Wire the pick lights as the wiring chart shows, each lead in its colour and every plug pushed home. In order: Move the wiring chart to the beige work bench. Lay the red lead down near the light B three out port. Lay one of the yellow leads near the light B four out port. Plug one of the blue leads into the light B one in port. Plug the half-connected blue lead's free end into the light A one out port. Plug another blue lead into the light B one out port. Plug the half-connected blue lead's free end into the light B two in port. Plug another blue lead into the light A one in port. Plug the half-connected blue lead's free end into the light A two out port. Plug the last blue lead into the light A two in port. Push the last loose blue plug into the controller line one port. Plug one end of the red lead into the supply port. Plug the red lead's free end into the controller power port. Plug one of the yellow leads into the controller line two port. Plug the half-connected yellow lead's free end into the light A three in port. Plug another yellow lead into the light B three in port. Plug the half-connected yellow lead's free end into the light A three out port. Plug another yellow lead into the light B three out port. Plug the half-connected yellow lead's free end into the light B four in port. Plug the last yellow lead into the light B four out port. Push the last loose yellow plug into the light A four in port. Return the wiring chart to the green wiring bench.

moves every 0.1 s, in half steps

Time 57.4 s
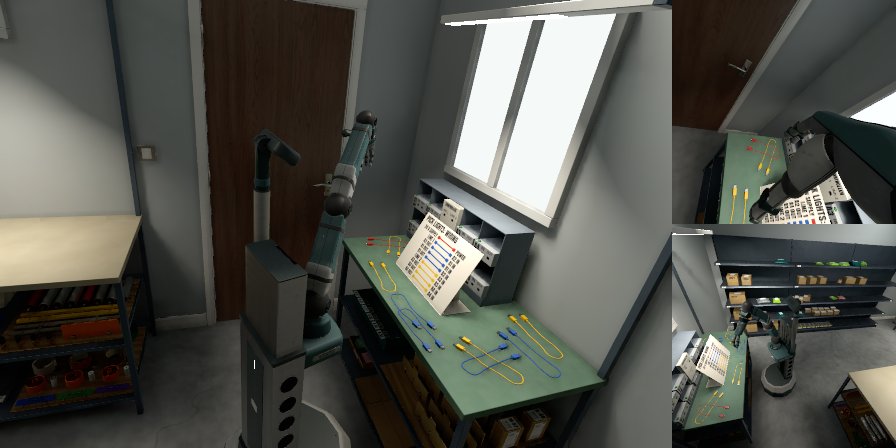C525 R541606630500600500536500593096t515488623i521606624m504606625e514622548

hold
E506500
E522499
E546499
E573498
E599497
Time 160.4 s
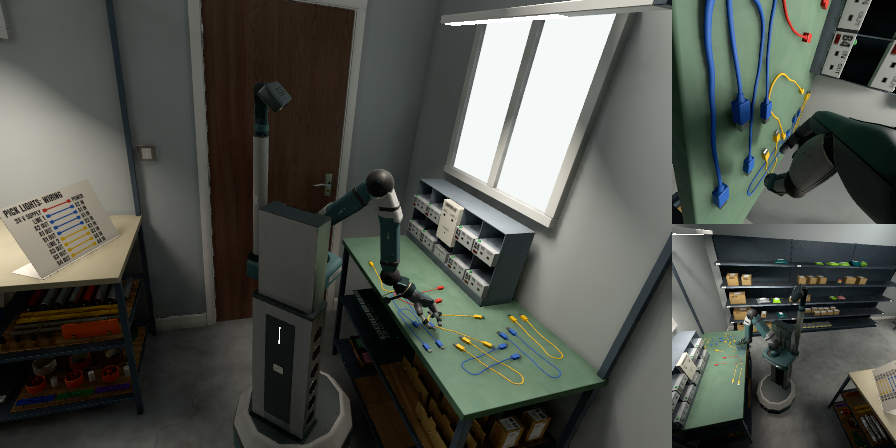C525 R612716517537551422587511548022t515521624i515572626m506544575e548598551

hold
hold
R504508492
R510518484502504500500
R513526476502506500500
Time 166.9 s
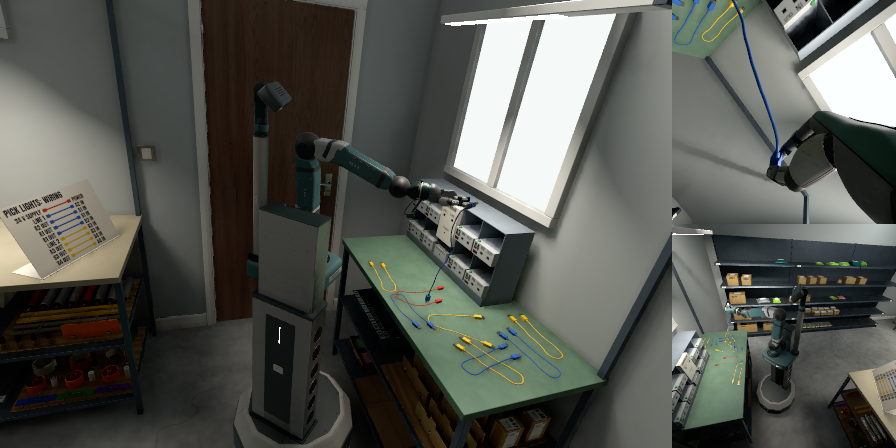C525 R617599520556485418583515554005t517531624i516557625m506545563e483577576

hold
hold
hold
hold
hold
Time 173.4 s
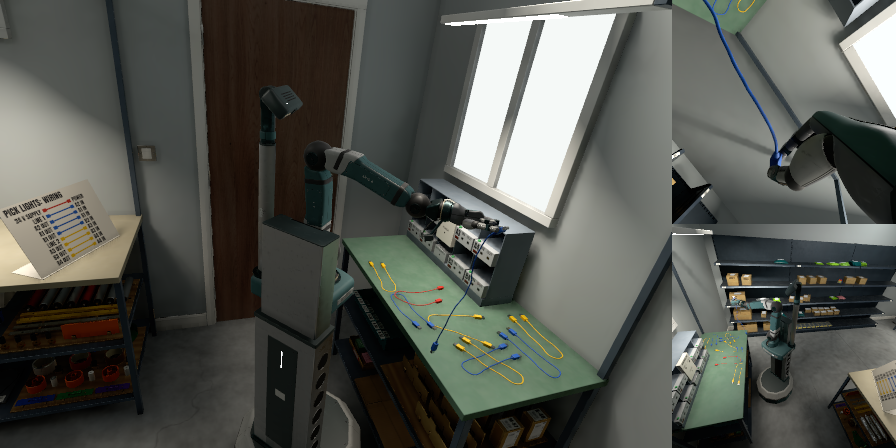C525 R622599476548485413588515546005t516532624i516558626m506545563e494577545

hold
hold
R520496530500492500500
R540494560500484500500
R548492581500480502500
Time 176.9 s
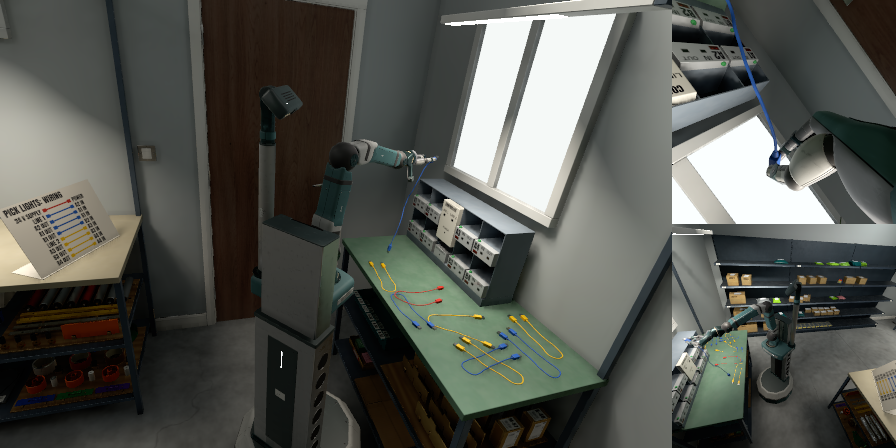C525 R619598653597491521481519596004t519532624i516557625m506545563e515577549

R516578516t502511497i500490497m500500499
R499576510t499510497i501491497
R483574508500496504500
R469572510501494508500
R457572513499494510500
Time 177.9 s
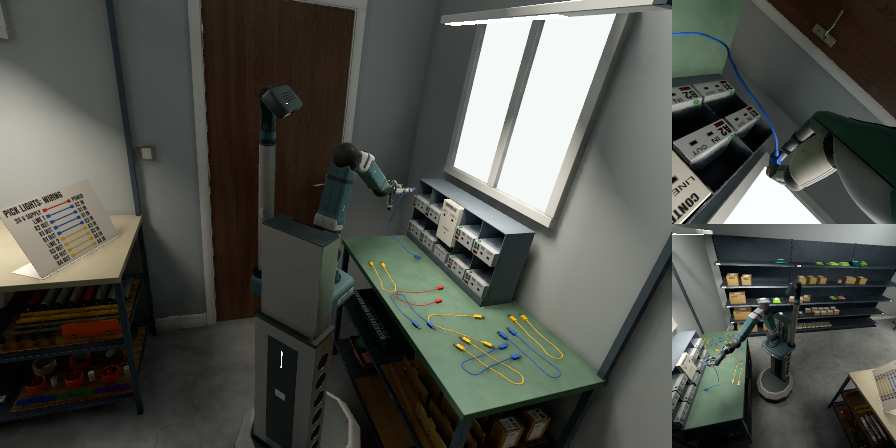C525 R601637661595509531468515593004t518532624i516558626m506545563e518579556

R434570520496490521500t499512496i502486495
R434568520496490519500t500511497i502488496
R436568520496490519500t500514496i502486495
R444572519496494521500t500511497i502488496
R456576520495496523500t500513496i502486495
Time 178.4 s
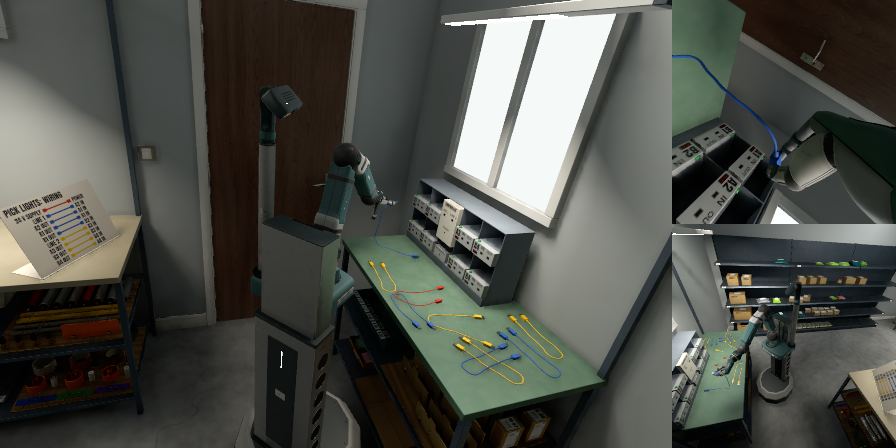C525 R583659667588528538458510590005t517532624i516558626m506545563e518580561

R476582517493500523500t501516495i503484494
R492586517493504523500t501518494i504481492
R508586519493508525500t501520493i504479491
R521584524495510523500t500513496i501485494m500500499
R532580534496510519500t502515495i500484493
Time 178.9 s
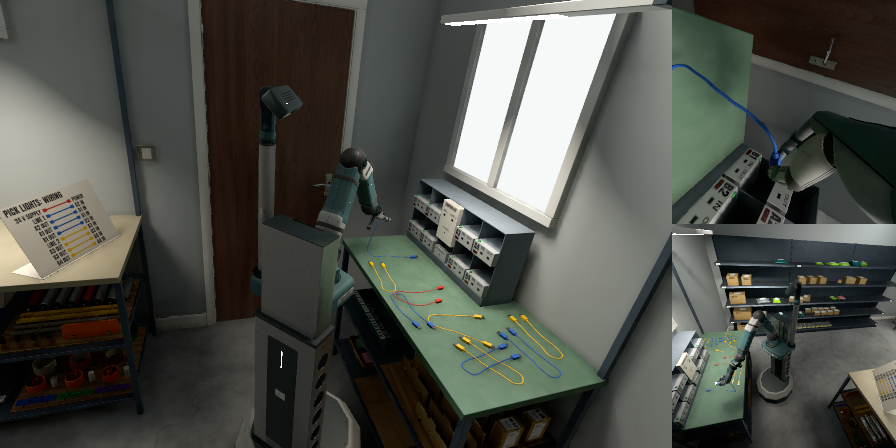C525 R583681671582547532461507592004t515532624i517557626m506545563e525587575

R544574547496508515500t502513496i501486495
R560564563497508508500t502516495i502484494
R572556574499506504500t502518494i502482493
R574552579500504502500t503520493i504480492m500500501
R570546580500504500500t503523491i504478490
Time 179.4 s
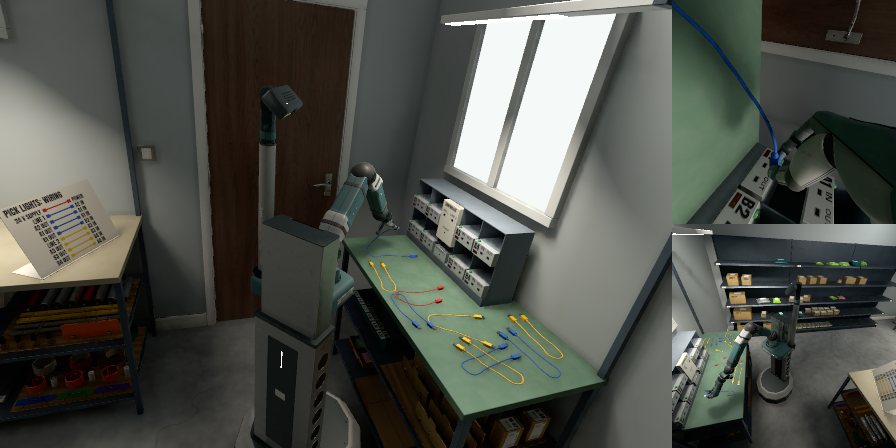C525 R600699688580555525467506594004t516532624i518557626m506545562e537604594

R564542577
R555538570i498477489
R544534561502500498500t506521492i500477489
R533530554
R523524543t507522492i504478491
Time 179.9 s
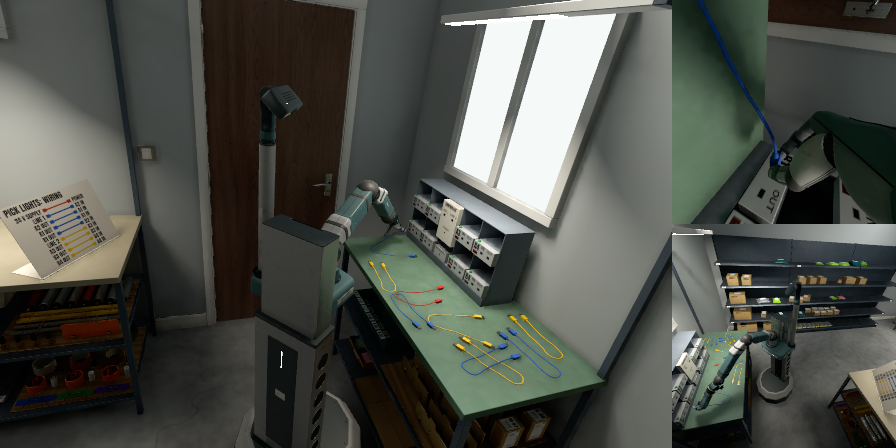C525 R615711707580555523469507595004t516532624i517557626m506545563e546625605

R516516534
R511508523
R503504512t501516495i503485494m500500499
R500502504t499514496i502487495
Rt498510497i501491496
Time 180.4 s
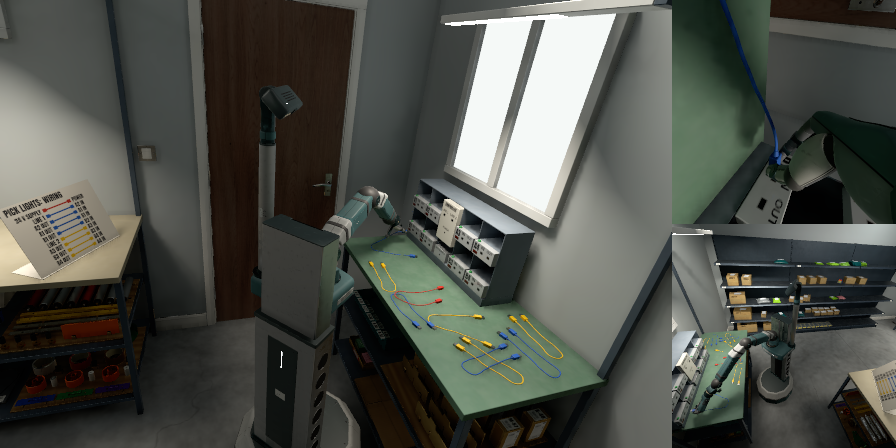C525 R617713711581554523468506595005t518532624i516557626m506545562e547633608

hold
hold
hold
hold
hold
R511498509500502504500
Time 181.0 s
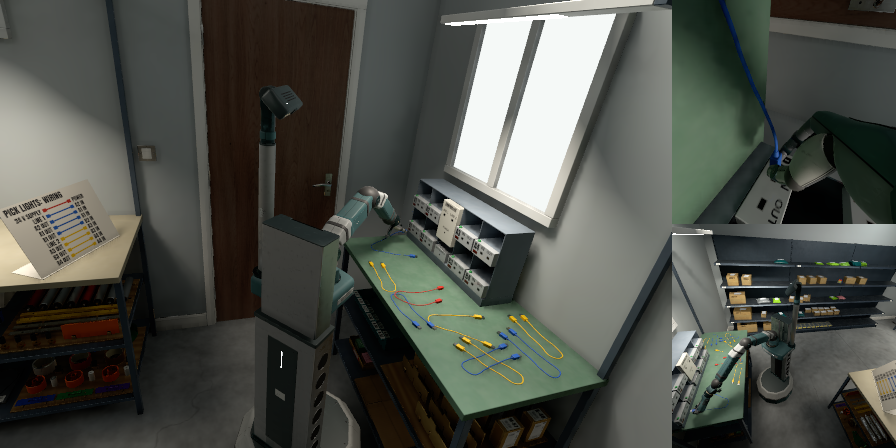C525 R617713711581554524468506595005t517532624i516558625m506545562e547633608

R524498515501506508500
R526500517499506508500
R522498515499504508500
R513496510500504504500
R507498505
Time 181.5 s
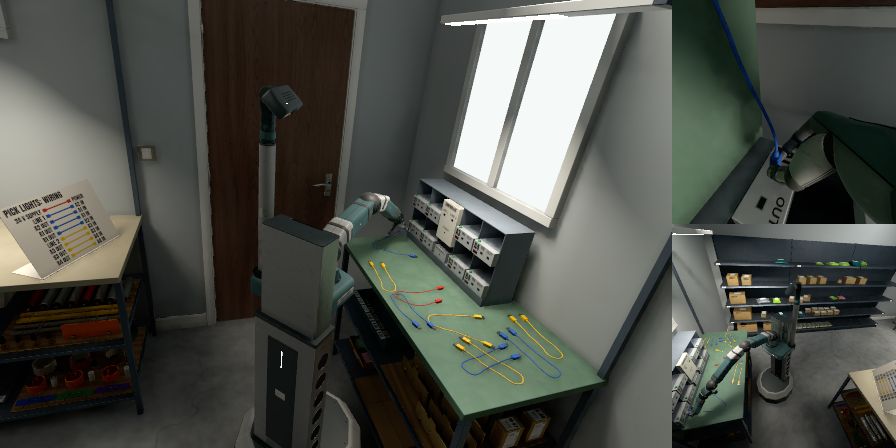C525 R622712715578559520472505596004t517532624i516558625m506545562e549640609

Ri502489497
R502500500500500500500
hold
hold
hold
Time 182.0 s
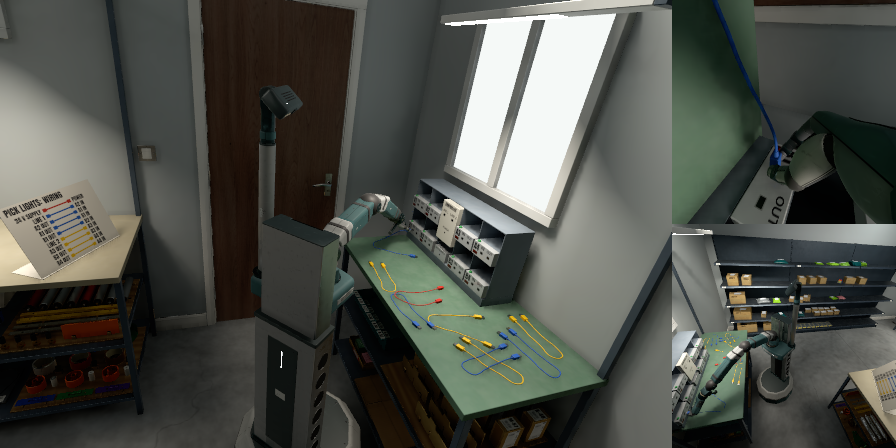C525 R623712715578559520472504596004t517532624i516558626m506545562e550641609

hold
R500500500
R500502502t499509498m500500501
R502502504
R505502505
R504500503
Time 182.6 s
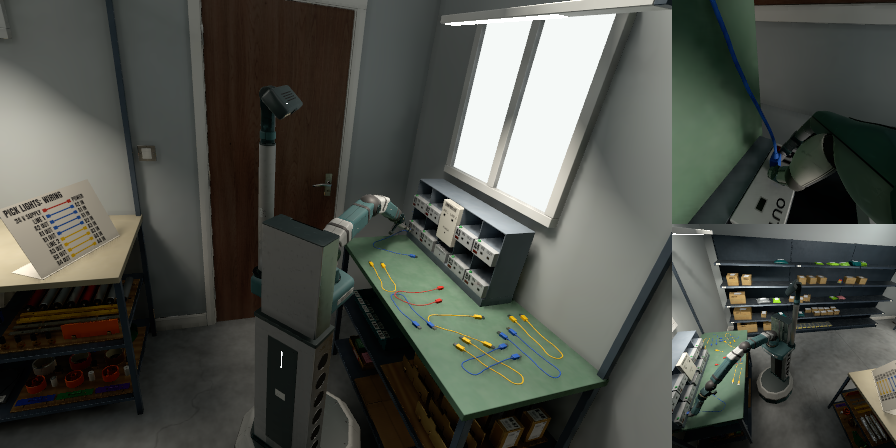C525 R624713716578559520472504596005t515532624i516558626m506545563e550642610

R504498501
hold
R502500498
R502498500t501510497
R502496502
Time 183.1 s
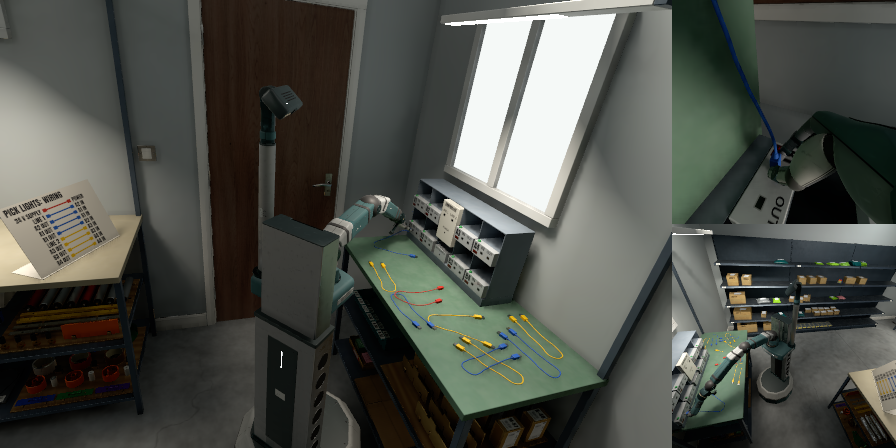C525 R624712716578559520473504596005t515532624i516558626m506545563e550643610

R500498504500500502500
R501502506
R500504504500500500500
R502504500
R504502498t501513496i502487495
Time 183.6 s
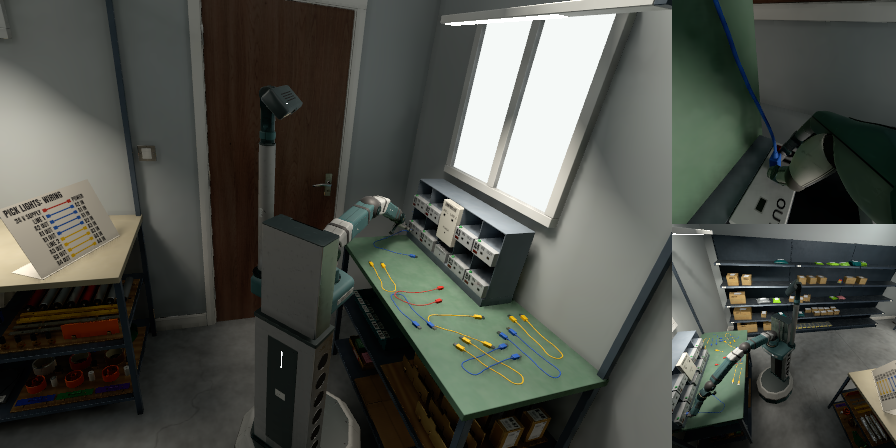C525 R624713717578560519473504596005t516531624i516557626m506545563e550644610

R504500498t501515495i502485494
R504498498t502517494i503483493
R506498499t502520493i503481492
R506498501t502522492i504479491
R508498501i504478490
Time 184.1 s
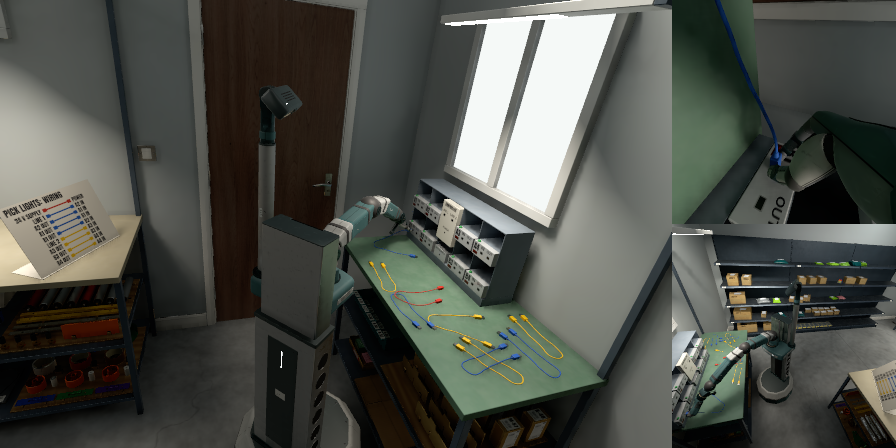C525 R625713717578560519473505596004t516532624i516557625m506545563e550644610

hold
hold
R504500498
hold
hold
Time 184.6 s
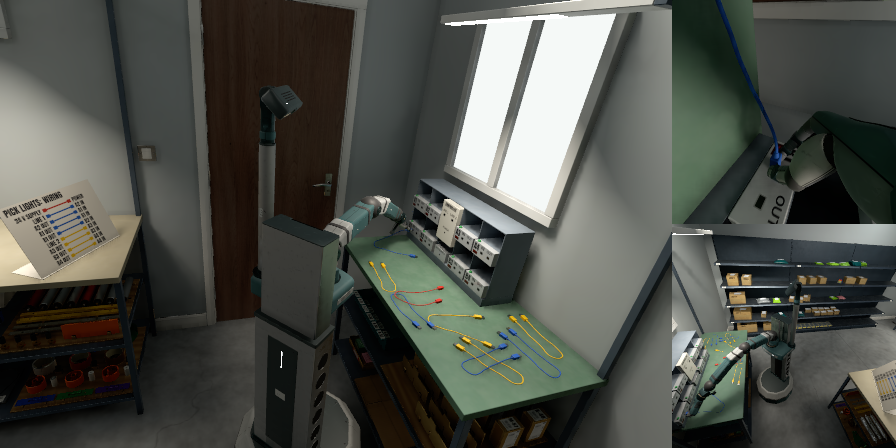C525 R625713716578559519473505596004t516532624i516557625m506545563e551644610

R506500499t502527489i505474487
R506500501t504535483i508466481
R508496501500502500500t504536482i508465480
R510496499t504537481i508464479
R512496497
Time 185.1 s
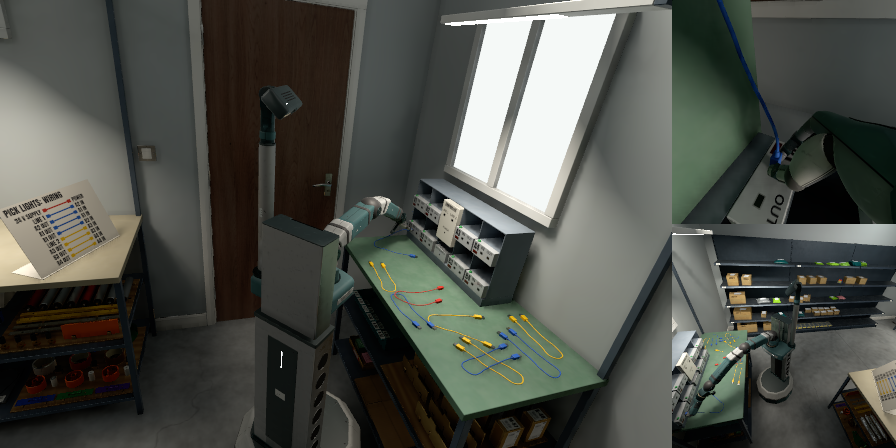C525 R626712717578560519473504596003t517533624i516557625m506545563e551645610

R513500494
R514502496
R516506496
R516506500
R514506502
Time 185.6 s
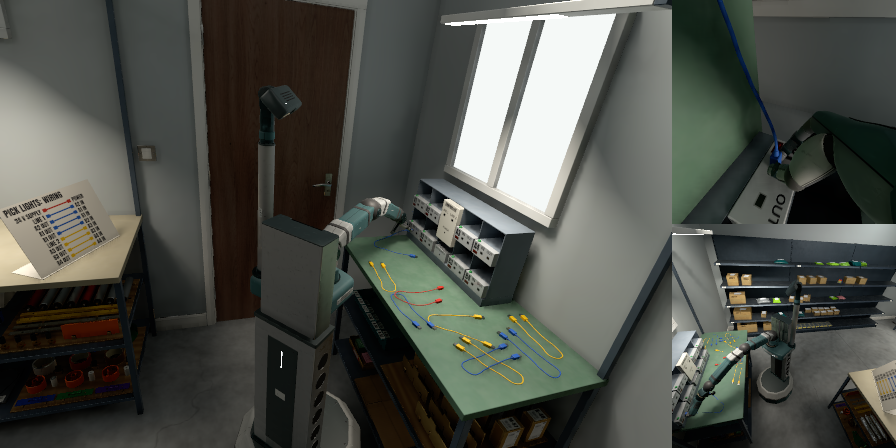C525 R626713717578560519473505596003t517534623i516557626m506545563e551647610

R517502504
R519498506t502536482i508463478
R521498504502502500500
R518498502
R518500500
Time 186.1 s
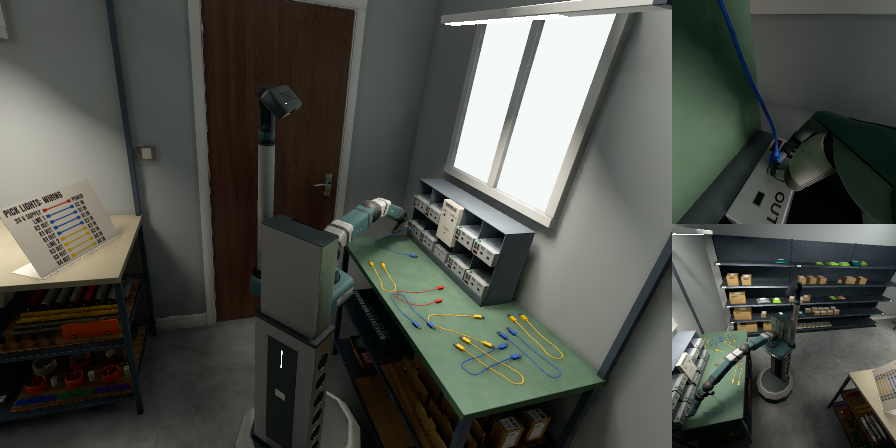C525 R628712717578560518474504596003t519533624i516557625m506545563e552649610

R520502502
R520502502
hold
hold
R510502499
R504500498
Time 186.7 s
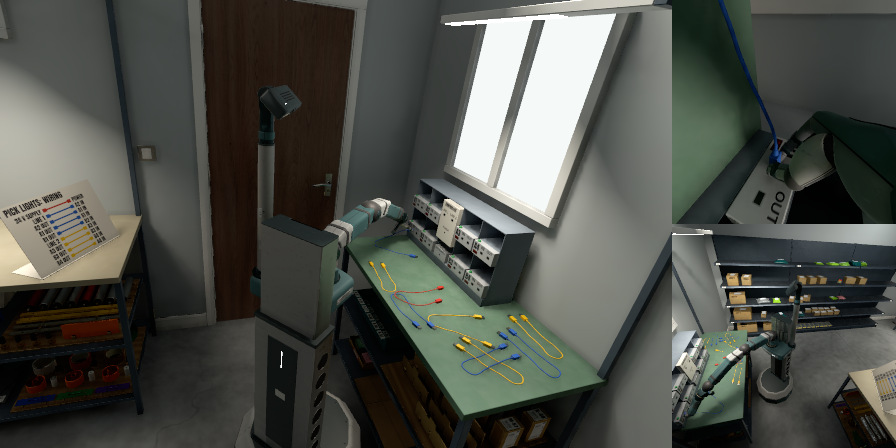C525 R628712717578560518474504597003t519533624i516557626m506545563e552649610

R500500498500500500500
R498500500
R496498500500498500500
hold
R498498500t502533485i507465481
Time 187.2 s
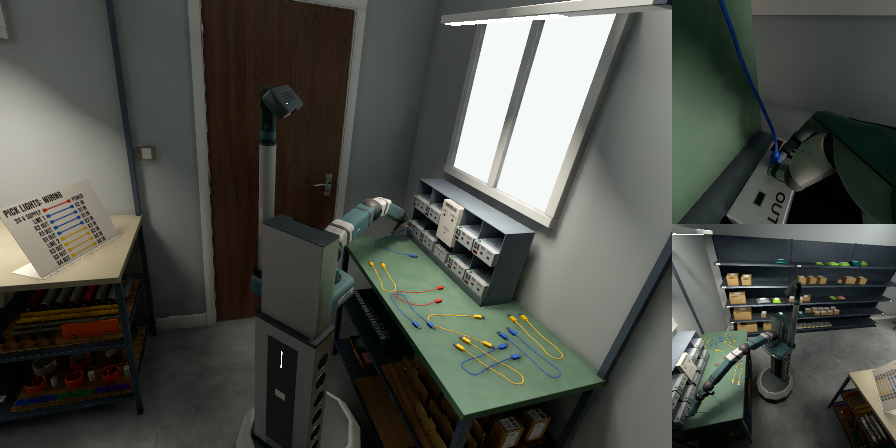C525 R627712717578560519474504596003t517533624i516557625m506545563e551647610

Rt503536482i508463478
R496498500
R498498498500500500500
hold
hold
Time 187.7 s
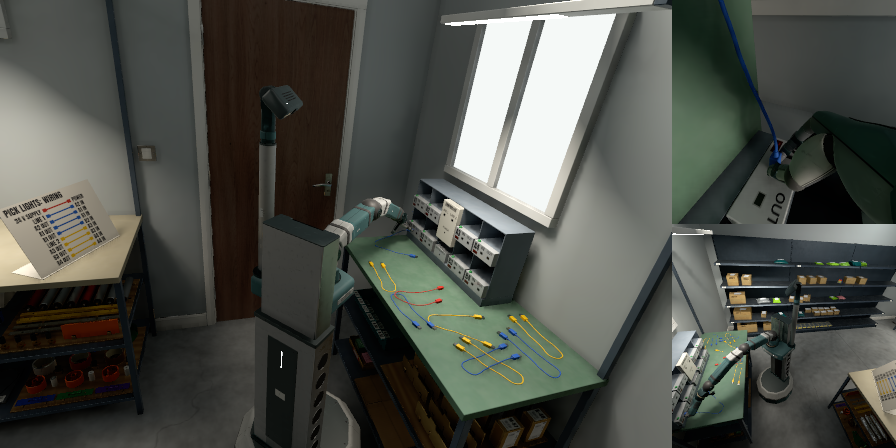C525 R627712717578560519474504596003t517533624i516557626m506545563e551647610

R498498500
R500498500t503528488i506471485
R500498498t501510497i502490496
R498496496t500499500i500501500
R495492495t500497500i500503500
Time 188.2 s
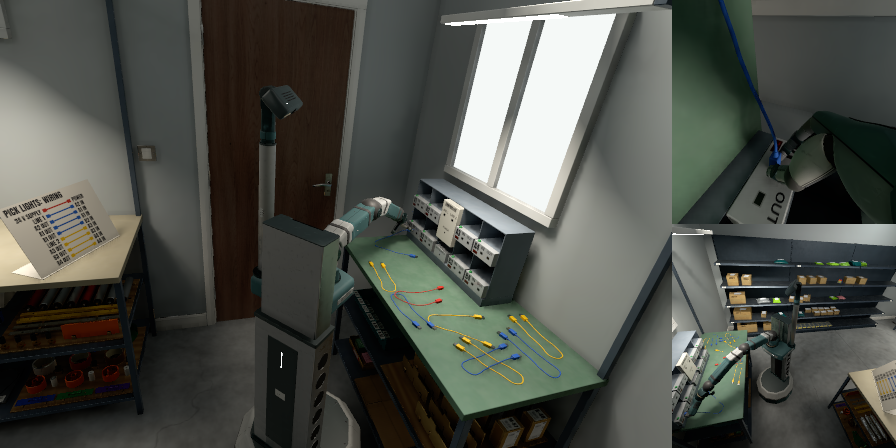C525 R627712717578560519474504596006t517531624i516559626m506545563e551647610

R489486495t500495500i499504500
R481476492500498500500t499491500i499510499m500498503
R473468491t498495500m500499503
R467460490500496500500t498498500i500505499m500499507
R463458490t499501500i500501500m500500504
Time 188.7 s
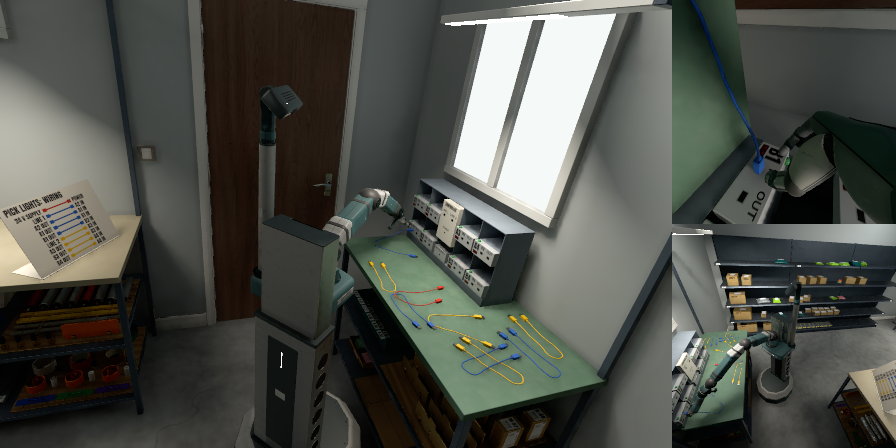C525 R620704715578559521471504596016t516525624i515568625m507544568e548635608

R471466493500498500500
R481480496m500500502
hold
R498498500498500500500i500499500m500500502
Rm500500502
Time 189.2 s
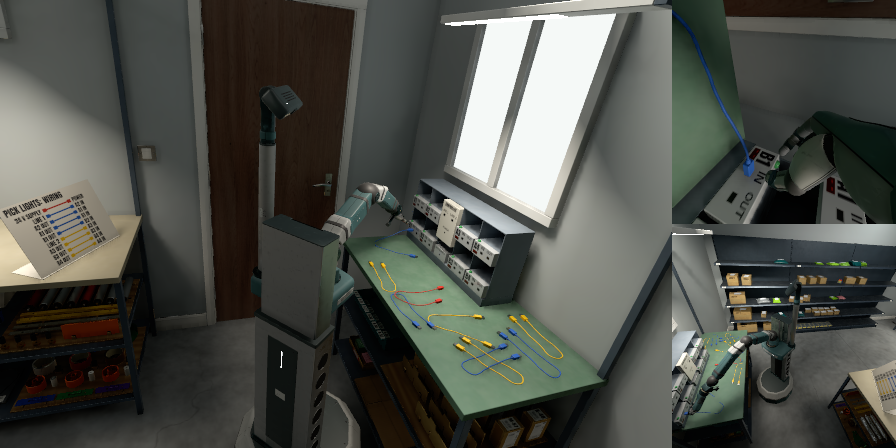C525 R617700714577559521470504595016t516525624i515568625m507543571e546628607

R500500500500500500500m500500502
Rm500500502
R498498496t499496500i500504500m500500502
R485486480
R475472459
R472462439498502502500
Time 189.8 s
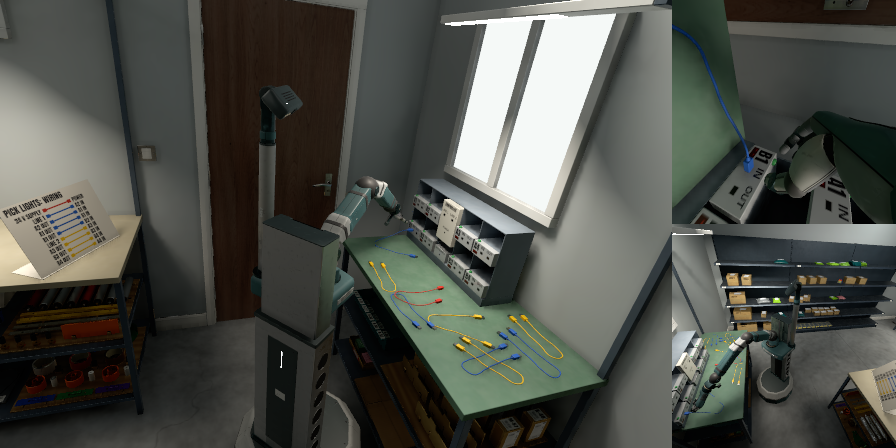C525 R613696708577559522470504595021t515522624i515572625m507543574e544621604

R479462424495504505500
R488464407489506507500
R499468393485510512500
R508472382484514516500
R513476377480516517500
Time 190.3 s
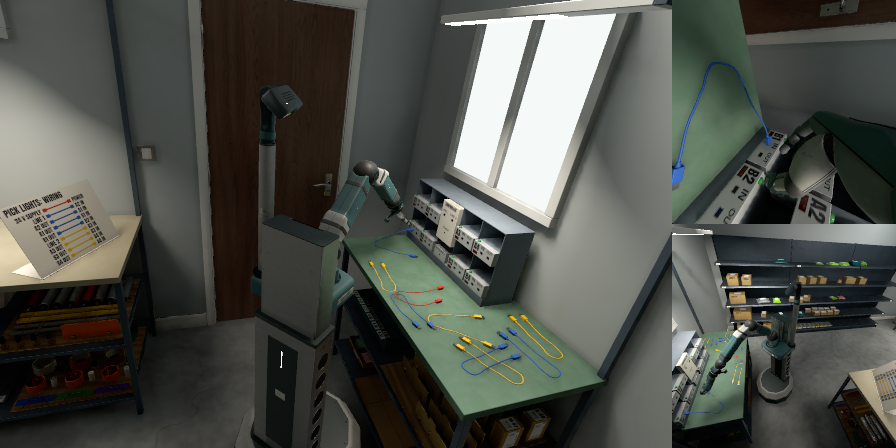C525 R610688680573568508477512597021t515522624i515572625m507543574e539601589

R513476379480516517500
R514478385482516516500
R514482402484516516500
R512486420488512514500
R510492448491508509500
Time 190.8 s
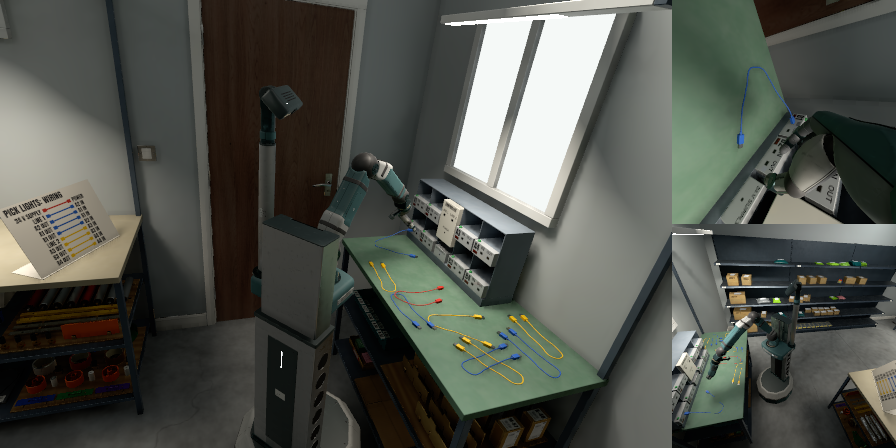C525 R612683654563577490487523596021t515521624i515572625m507543574e536590575

R506496471495504505500
R504498487
hold
R504500498
hold
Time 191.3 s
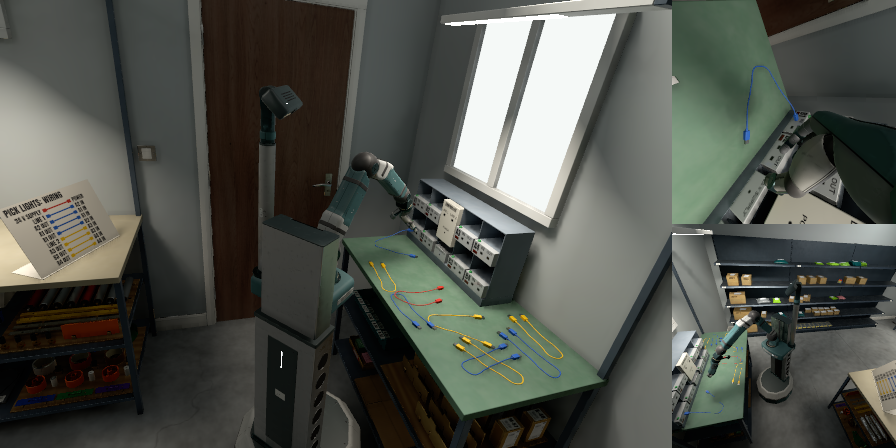C525 R613683652562577488488524596021t515522624i515572625m507543574e536589573

hold
hold
E507500
E527500
E558500
E591500
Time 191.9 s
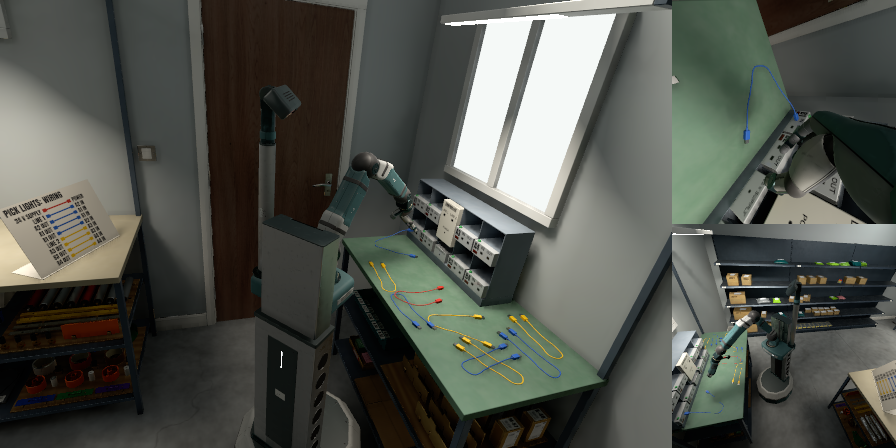C525 R613683652562577488488525596021t515522624i515572625m507543574e536589573

E619500
E638501
E647501
E643501
E628500
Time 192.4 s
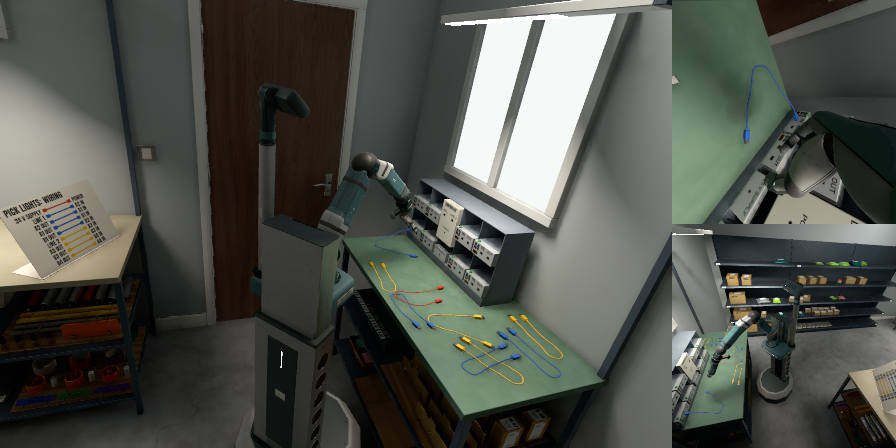C525 R613683652562577488488525596021t515522624i515572625m507543574e536589573

E603500
E569500
hold
hold
hold
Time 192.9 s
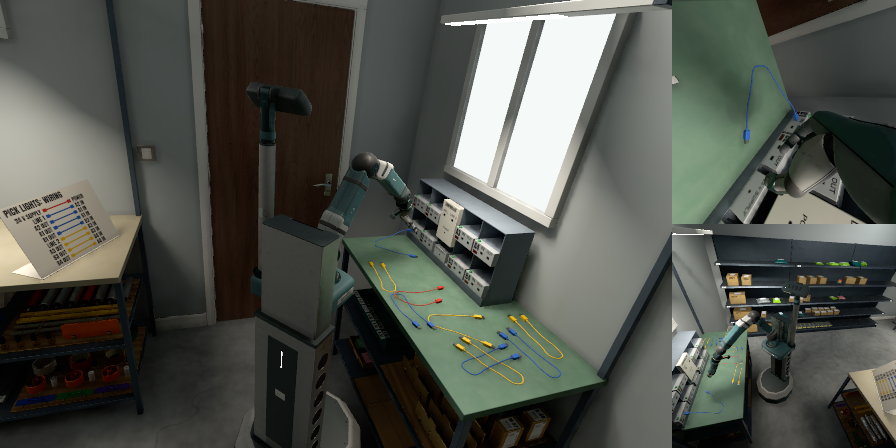C525 R613683652562577488488525596021t515522624i515572625m507543574e536589573

hold
hold
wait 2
R498500501 B500500496
B500500486
B500500472
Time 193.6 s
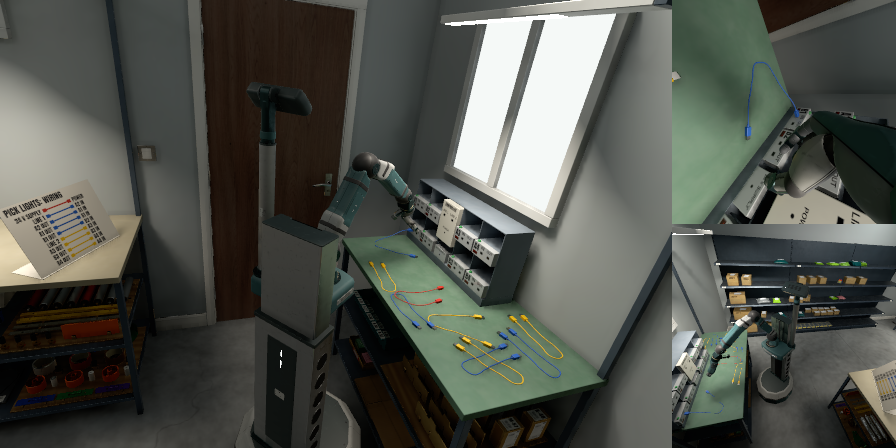C525 R616683649562577486490525596021t515522624i515572625m507543574e537589573

R503500498 B500500458
B500500446
B500500436
B500500431
R500500497500502500500 B500500428
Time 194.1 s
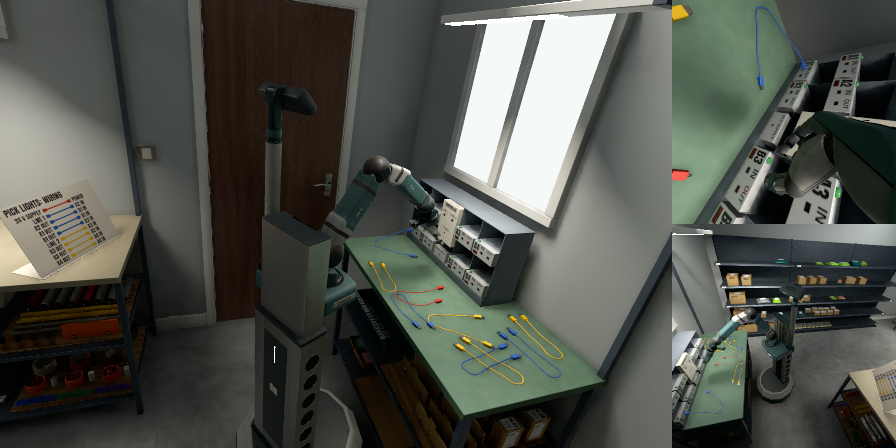C525 R641683619557577473512525596021t515522624i515572625m507543574e546589564

B500500428
R500500500500500500500 B500500431
B500500439
B500500448
B500500459
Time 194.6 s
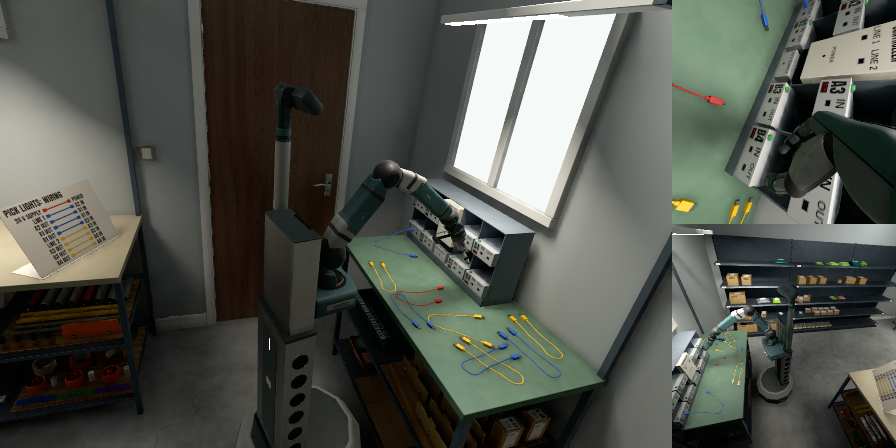C525 R657683586550577461533524591021t515522624i515572625m507543574e553589551

B500500473
R499498502 B500500488
R498498503
hold
hold
hold
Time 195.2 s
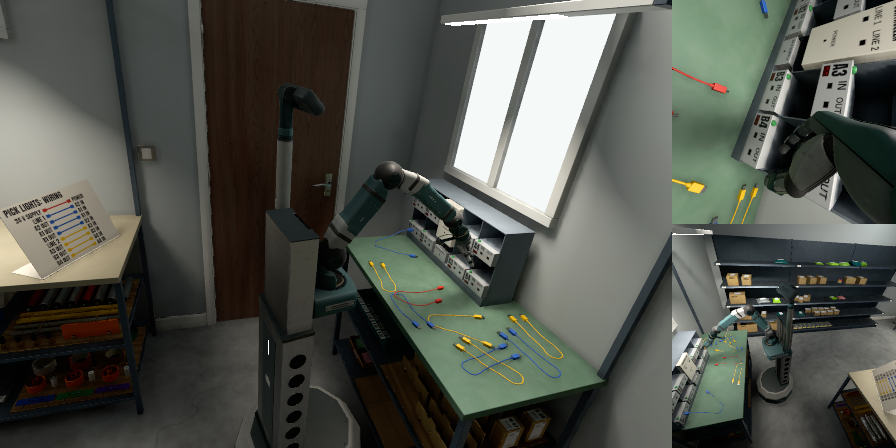C525 R660683578548577459538524589021t515522624i515572625m507543574e554589548

R485506533504498500500
R470512568508496502500
R462516589508494502500
R457520596510494504500
R450520603512494503500
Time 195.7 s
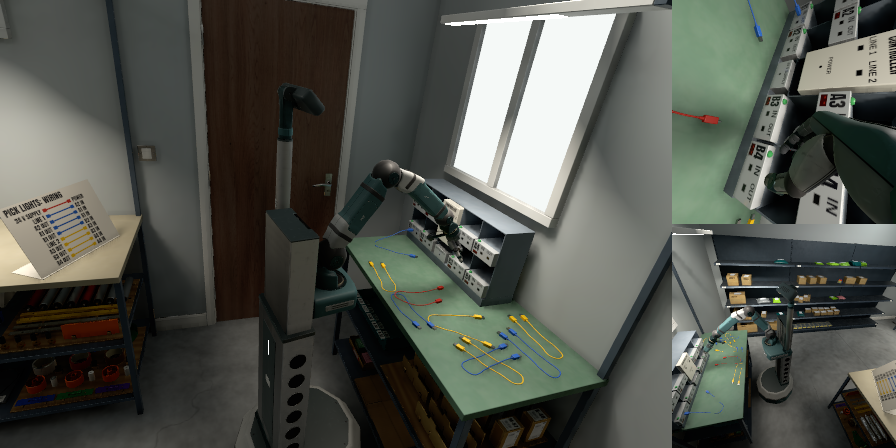C525 R652686595548581466534519592021t515521624i515572625m507543574e553590553

R447520608512492503500
R446520610511492505500
R448520611513494506500
R448520614512494507500
R446520615512492507500
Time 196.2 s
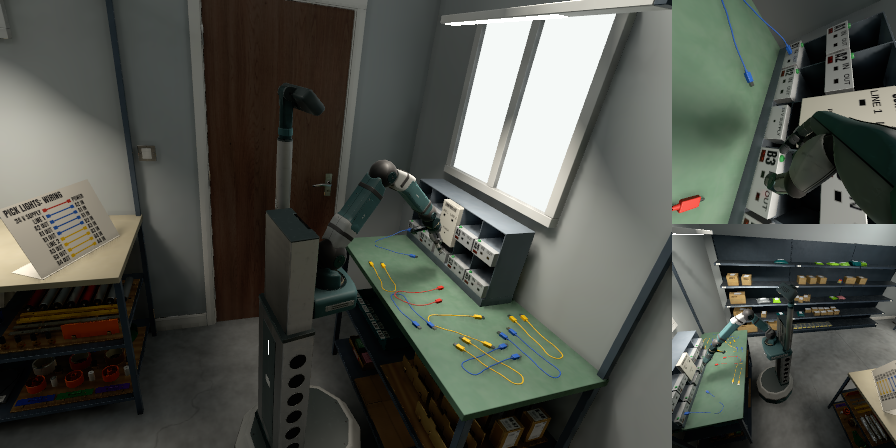C525 R639692625546586478527510596021t515521624i515572625m507543574e552593564

R444520614512492507500
R444518614512494507500
R445518612512494507500
R447520608512494507500
R455528599510496506500
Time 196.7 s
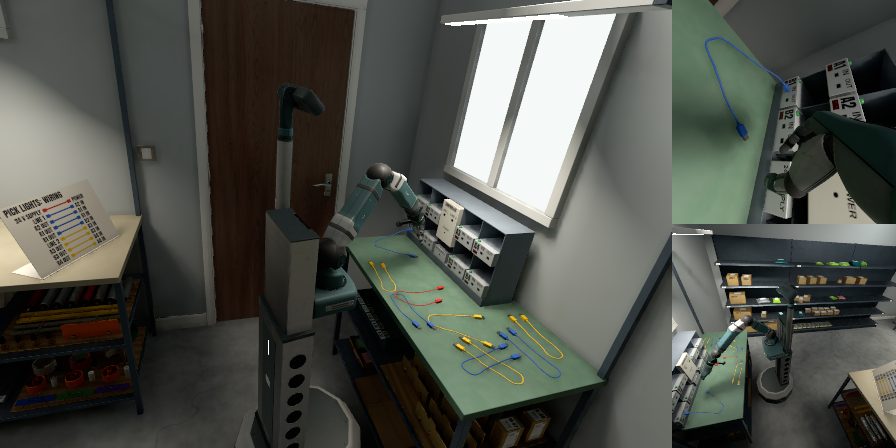C525 R626697652541590488522503598021t515521624i515572625m507543574e551600577

R464536586507498507500
R477546564506498506500
R491554541
R501554522503500499500
R506546509503502499500
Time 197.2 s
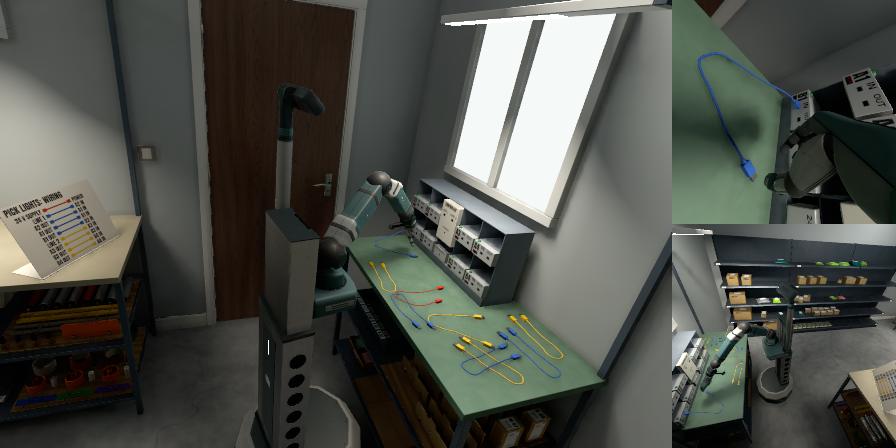C525 R620711670537593493520499598021t515521624i515572625m507543574e553611587

R505530503
R503516499
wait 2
R500500500
hold
R500502500
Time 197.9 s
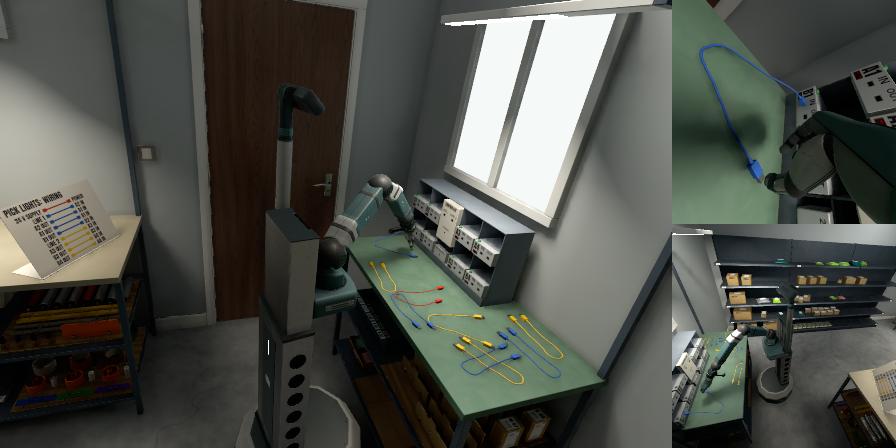C525 R621715670537593493521499598021t515521624i515572625m507543574e555613589

R504514498
R507528497
R511540497498500499500
R511544497
R509538496
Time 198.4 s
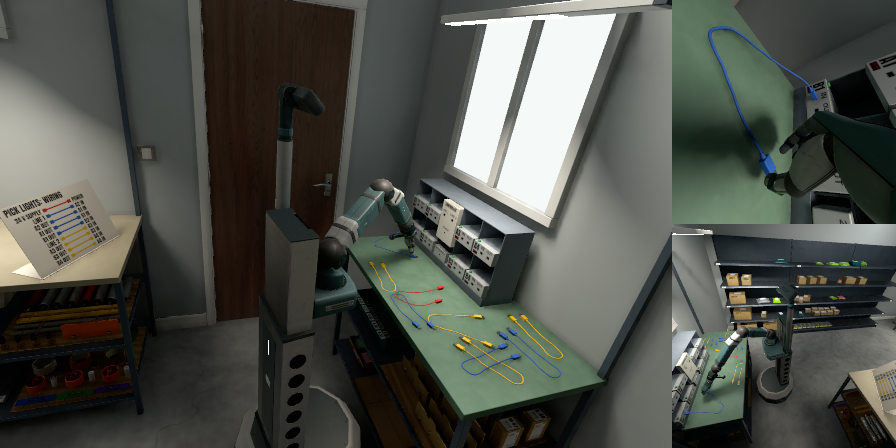C525 R623724670537592492521499598021t515521624i515572625m507543574e557618591

R507528497
R504520498500500500500
R501516498
hold
hold
Rt501504500i500496500
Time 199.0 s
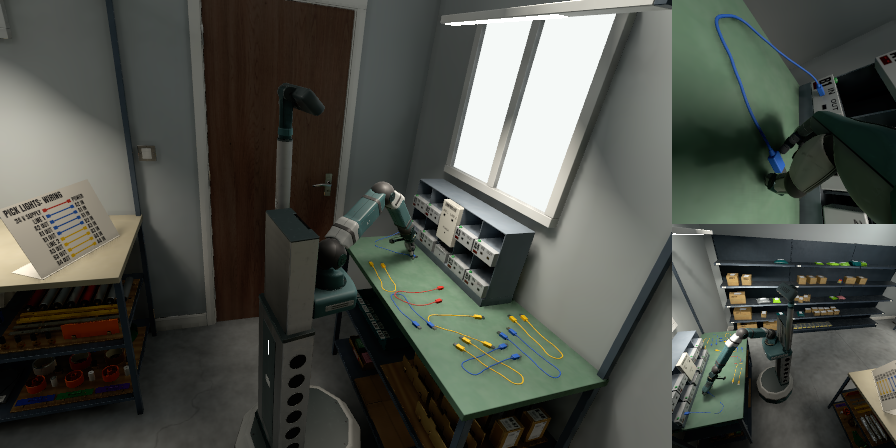C525 R624728669538592492521499598021t515522624i515572625m507543574e559621592

hold
Ri500495500
Rt500504500i500495500
Ri500495500
Rt500504500i500495500
